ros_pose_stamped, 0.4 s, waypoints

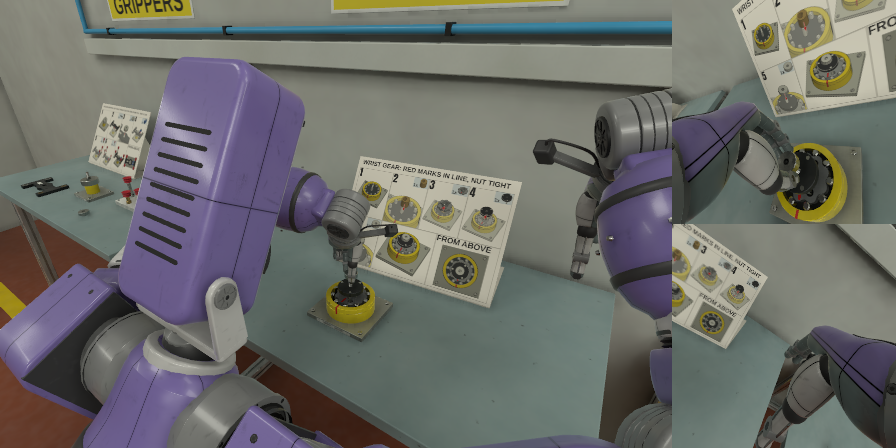R 527 -340 1170, 0 0 -100, 100 0 0, 96, tips 15 -12 123, 21 106 124, 4 106 125, -13 107 122. L 530 61 971, 0 0 -100, -78 -62 0, 23, tips 16 -27 124, 24 -65 126, 7 -65 125, -10 -43 56. Base. Camera -48 -334 1463, 71 53 -47, 59 -81 -2
right_pose: {position: {x: 0.5267, y: -0.3395, z: 1.1700}, orientation: {x: -0.707, y: -0.707, z: 0.000, w: 0.000}}
right_gripper: {position: 0.0960}
right_thumb: {thumb_x: 0.0150, thumb_y: -0.0120, thumb_z: 0.1231}
right_index: {index_x: 0.0211, index_y: 0.1056, index_z: 0.1242}
right_middle: {middle_x: 0.0040, middle_y: 0.1063, middle_z: 0.1253}
right_ring: {ring_x: -0.0125, ring_y: 0.1067, ring_z: 0.1216}
left_pose: {position: {x: 0.5297, y: 0.0614, z: 0.9705}, orientation: {x: 0.901, y: -0.433, z: 0.000, w: 0.001}}
left_gripper: {position: 0.0231}
left_thumb: {thumb_x: 0.0156, thumb_y: -0.0267, thumb_z: 0.1245}
left_index: {index_x: 0.0241, index_y: -0.0652, index_z: 0.1256}
left_middle: {middle_x: 0.0066, middle_y: -0.0646, middle_z: 0.1254}
left_ring: {ring_x: -0.0102, ring_y: -0.0429, ring_z: 0.0557}
base: {forward: 0.0000, left: 0.0000, turn_left: 0.000}

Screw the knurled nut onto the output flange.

right_pose: {position: {x: 0.5266, y: -0.3396, z: 1.1699}, orientation: {x: -0.707, y: -0.707, z: 0.000, w: 0.000}}
right_thumb: {thumb_x: 0.0149, thumb_y: -0.0120, thumb_z: 0.1231}
left_pose: {position: {x: 0.5282, y: 0.0612, z: 0.9626}, orientation: {x: 0.901, y: -0.433, z: 0.000, w: 0.001}}
left_gripper: {position: 0.0080}
left_thumb: {thumb_x: 0.0166, thumb_y: -0.0344, thumb_z: 0.1230}
left_index: {index_x: 0.0231, index_y: -0.0595, index_z: 0.1239}
left_middle: {middle_x: 0.0066, middle_y: -0.0606, middle_z: 0.1242}
left_ring: {ring_x: -0.0102, ring_y: -0.0426, ring_z: 0.0559}
base: {forward: -0.0001, left: 0.0002, turn_left: 0.000}
